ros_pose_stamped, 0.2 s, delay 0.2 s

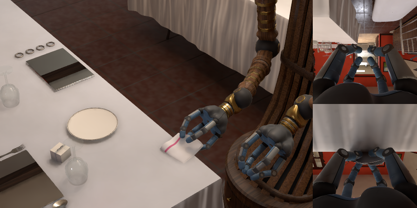R 642 -7 783, 97 1 -24, 17 71 69, 32, tips 0 -23 179, 29 0 179, 0 29 179, -23 0 179. L 653 313 884, 87 1 -50, -36 70 -61, 30, tips 0 25 179, 25 0 178, 0 -25 179, -25 0 178. Camera 1600 1093 2076, -47 -64 -61, -80 60 -1
right_pose: {position: {x: 0.6415, y: -0.0070, z: 0.7835}, orientation: {x: 0.300, y: 0.729, z: 0.237, w: 0.568}}
right_gripper: {position: 0.0323}
right_thumb: {thumb_x: 0.0000, thumb_y: -0.0232, thumb_z: 0.1790}
right_index: {index_x: 0.0286, index_y: 0.0000, index_z: 0.1788}
right_middle: {middle_x: -0.0001, middle_y: 0.0287, middle_z: 0.1788}
right_ring: {ring_x: -0.0227, ring_y: 0.0002, ring_z: 0.1788}
left_pose: {position: {x: 0.6528, y: 0.3125, z: 0.8836}, orientation: {x: -0.335, y: 0.799, z: -0.189, w: 0.462}}
left_gripper: {position: 0.0300}
left_thumb: {thumb_x: 0.0000, thumb_y: 0.0246, thumb_z: 0.1787}
left_index: {index_x: 0.0251, index_y: 0.0001, index_z: 0.1782}
left_middle: {middle_x: -0.0002, middle_y: -0.0250, middle_z: 0.1787}
left_ring: {ring_x: -0.0251, ring_y: -0.0001, ring_z: 0.1784}

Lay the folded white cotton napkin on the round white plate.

right_pose: {position: {x: 0.6421, y: -0.0089, z: 0.7826}, orientation: {x: 0.308, y: 0.749, z: 0.226, w: 0.541}}
right_gripper: {position: 0.0175}
right_thumb: {thumb_x: 0.0000, thumb_y: -0.0151, thumb_z: 0.1790}
right_index: {index_x: 0.0208, index_y: 0.0000, index_z: 0.1789}
right_middle: {middle_x: -0.0001, middle_y: 0.0209, middle_z: 0.1788}
right_ring: {ring_x: -0.0150, ring_y: 0.0002, ring_z: 0.1791}
left_pose: {position: {x: 0.6528, y: 0.3126, z: 0.8836}, orientation: {x: -0.335, y: 0.799, z: -0.189, w: 0.462}}
left_gripper: {position: 0.0302}
left_thumb: {thumb_x: 0.0000, thumb_y: 0.0252, thumb_z: 0.1787}
left_index: {index_x: 0.0253, index_y: 0.0000, index_z: 0.1782}
left_middle: {middle_x: -0.0002, middle_y: -0.0253, middle_z: 0.1785}
left_ring: {ring_x: -0.0248, ring_y: -0.0001, ring_z: 0.1783}
